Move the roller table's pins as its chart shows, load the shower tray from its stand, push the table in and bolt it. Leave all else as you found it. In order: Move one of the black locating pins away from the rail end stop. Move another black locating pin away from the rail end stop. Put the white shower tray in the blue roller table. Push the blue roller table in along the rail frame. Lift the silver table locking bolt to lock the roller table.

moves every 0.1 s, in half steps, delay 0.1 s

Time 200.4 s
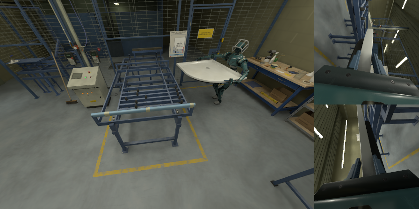C542 R732752928429512431495597522036e842723944 L790749673406511532496403522035e897722705

B564502496
B566502496
B568501496
B569501496
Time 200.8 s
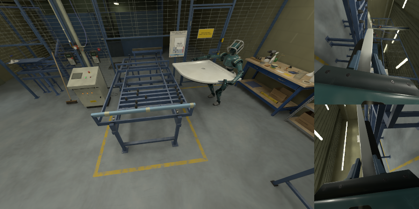C542 R709752924428512431495597522036e816723938 L764749668406511533496403522035e868722698

B571502496
B572502496
B573501496
B574501496
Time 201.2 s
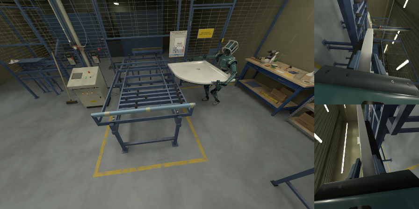C542 R681752919427512432495597522036e787723932 L733749663407511534497403522035e836722691

B574502496
B575502495
B576501495
B576501496
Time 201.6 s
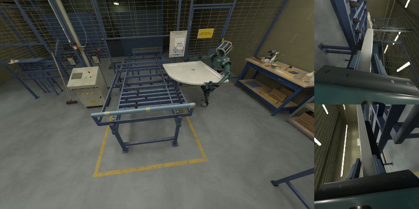C542 R646752913426512433496597522036e757723926 L694750656407512536496403522035e803721684

B575502496
B575502496
B575502496
B574501496
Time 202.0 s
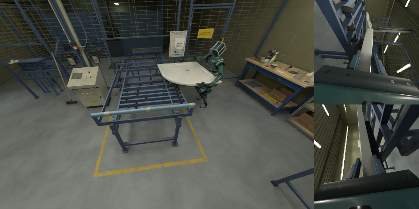C542 R615752909425511434495597522036e725723919 L660749651408510537498403522035e768722678

B573501496
B572501496
B571502496
B570502496
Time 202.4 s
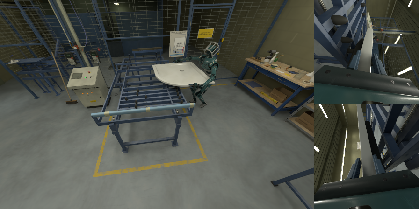C542 R588752905425512435497597522036e695723914 L630750647408512538497403522035e735721672

B568501496
B566501496
B564501496
B562502496
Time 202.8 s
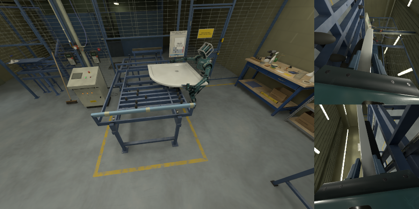C542 R556752901424511436496597522036e667723909 L595750643408510539499403522035e704722667

B560502497
B558501497
B555501497
B552501497
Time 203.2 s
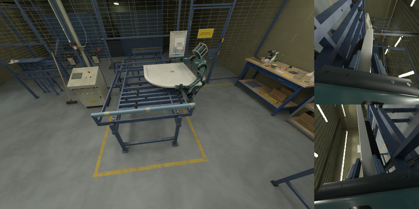C542 R531752898423512437497597522036e642723905 L567750639409512540497403522035e676721662

B549501497
B546501497
B544501497
B541501498
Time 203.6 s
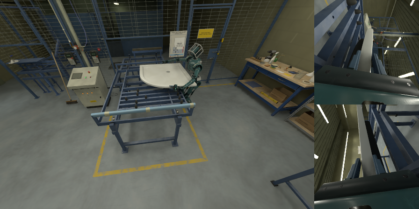C542 R510752896423511438497597522036e622723902 L544750637409511541499403522035e654722659

B537501498
B533501498
B530500498
B527500499
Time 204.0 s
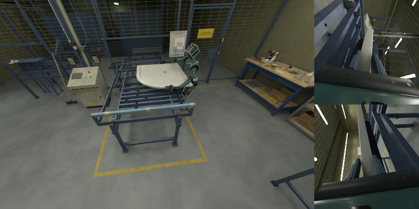C542 R496752895422512438497597522036e606723900 L528750636410511541498403522035e636722657

B523501499
B519501499
B515500499
B512500499
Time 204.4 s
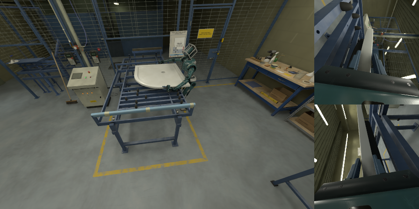C542 R486752894422512439497597522036e596723899 L516750635410511542498403522035e626722655

B508500499
B504500500
hold
hold
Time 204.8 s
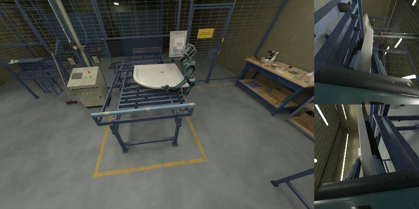C542 R481752894422511439496597522036e593723899 L511750635410510542499403523035e621722655

hold
hold
hold
hold
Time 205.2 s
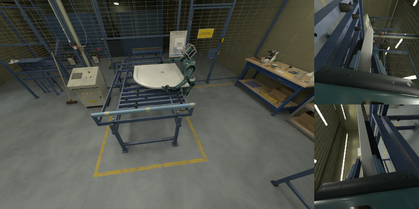C542 R481752894422512439498597522036e593722899 L512750634410512542497403522035e622721655

B501500500
B503499500
B506499500
B507499500
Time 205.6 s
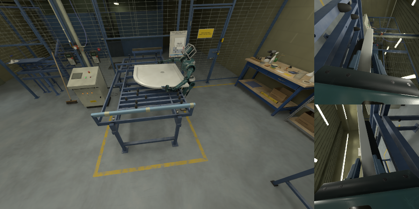C542 R481752894422511439496597522036e592723899 L512749634410510542499403523035e621722655

B509499500
B510498500
B511498500
B512498500
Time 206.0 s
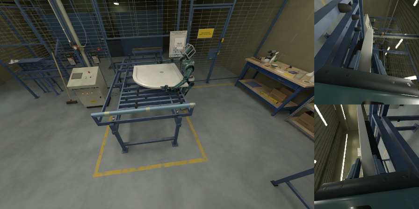C542 R478752894422512439498597522036e588723899 L508750635410512542497403522035e618721655

B513498500
B514498500
B515497500
B516497500
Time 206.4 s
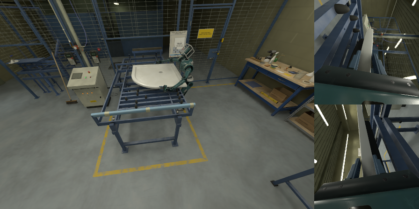C542 R471752894422511439497597522036e583723899 L502750635410511542499403522035e612722655

B516497500
B516498500
B516498500
B516497500
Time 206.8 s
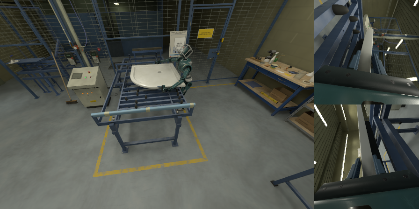C542 R465752895422512439498597522036e575723899 L496750635410512542498403522035e605722655

B515497500
B514498500
B513498500
B513498500
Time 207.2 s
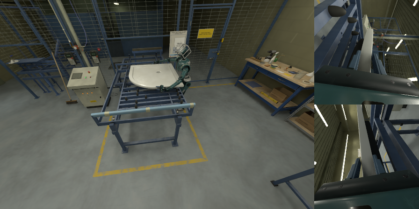C542 R457752895422512439497597522036e569723900 L488750636410511542498403522035e598722656

B512498500
B510498500
B508498500
B507499500
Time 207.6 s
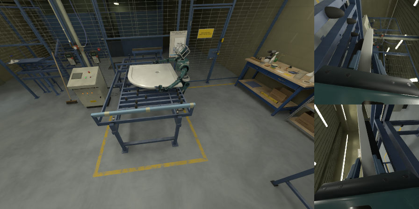C542 R452752895422511439497597522036e563723900 L483750636410511542499403522035e593722656

B505499500
B503499500
hold
hold
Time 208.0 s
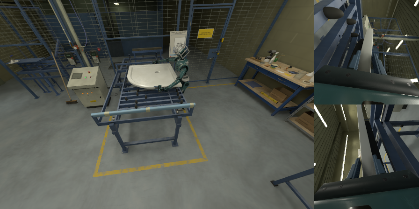C542 R450752895422512439498597522036e561723900 L480750636410512542498403522035e590722656

hold
hold
hold
hold
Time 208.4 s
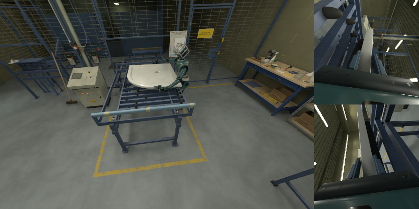C542 R450752895422511439496597522036e561723900 L480749636410511542499403522035e590722656

hold
R504414498
R502414497 L504420501
R501414496 L503420500
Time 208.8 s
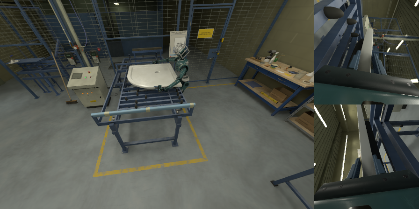C542 R450752895422512439498597522036e561723900 L480750636410512542497403522035e590721656

R498416496 L502422501
R498416496 L502422501
R498416496488500516500 L503422500
R498416496 L503422500
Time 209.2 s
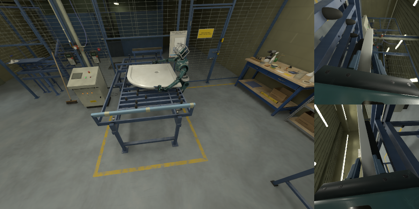C542 R449752895422511439497597522036e559723898 L479750636410511542499403523035e589722657

R498416496 L503422500
R498414496 L502422501
hold
R502414497 L504420501
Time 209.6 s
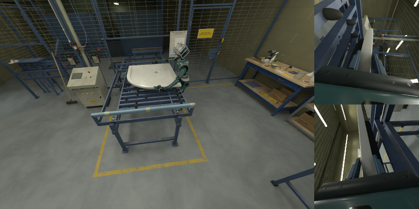C542 R447752895422512438497597522036e557724896 L478750635410511542498403522035e587722658

hold
hold
hold
hold
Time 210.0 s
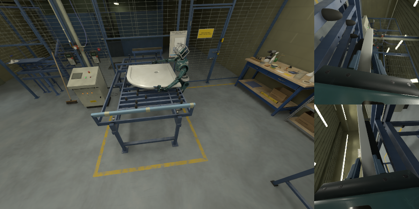C542 R446752895422511438497597522036e556724895 L478750635410511542499403523035e586722658

hold
R505416497
L509424502
hold
R506418499
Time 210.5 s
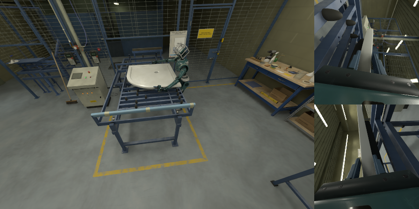C542 R446752894422511438497597522036e556724895 L478750635410511541499403523035e586723658

R506420499 L506424502
R506420499e499492504 L506426502e502494497
R505420497 L506426502
R505420497 L507426501
